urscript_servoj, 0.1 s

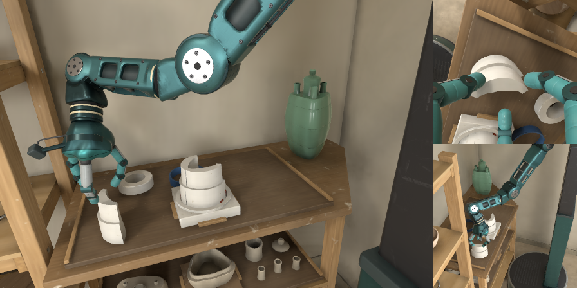R joints -50 36 58 31 -104 64, 363 404 145, 16 6 -99, 97 -19 15, 55, tips 0 -36 152, 31 18 152, -31 18 153. Torso joints 844. Base. Camera -229 316 449, 88 -28 -38, -33 -94 -5
servoj([-0.8740, 0.6222, 1.0130, 0.5332, -1.8209, 1.1167])
rq_move(160)
set_thumb([0.000, -0.036, 0.152])
set_index([0.031, 0.018, 0.152])
set_middle([-0.031, 0.018, 0.153])
set_torso([0.844])
set_base([0.000, 0.000, 0.0000])

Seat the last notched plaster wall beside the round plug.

servoj([-0.8767, 0.6272, 0.9187, 0.5240, -1.7412, 1.0729])
rq_move(161)
set_thumb([0.000, -0.034, 0.152])
set_middle([-0.030, 0.017, 0.152])
set_base([0.000, 0.000, 0.0001])
